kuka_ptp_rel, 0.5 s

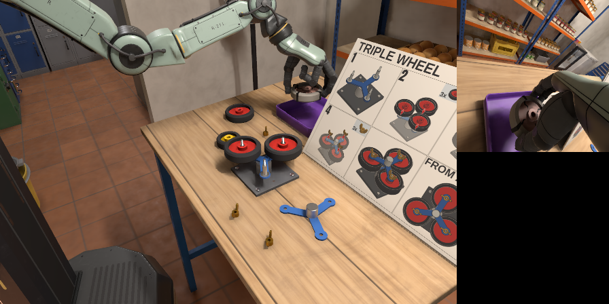R joints -9 37 68 -22 -74 36, 807 57 937, 1 -1 -100, 90 -44 1, 82, tips 20 3 149, 31 104 150, 8 104 150, -14 51 67. Torso joints 705. Camera 476 -818 1377, 8 82 -57, 98 -16 -9

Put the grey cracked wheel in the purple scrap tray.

PTP_REL {A1 -0.36, A2 0.83, A3 -5.32, A4 -0.75, A5 3.72, A6 2.00}
GRIP(67.4)
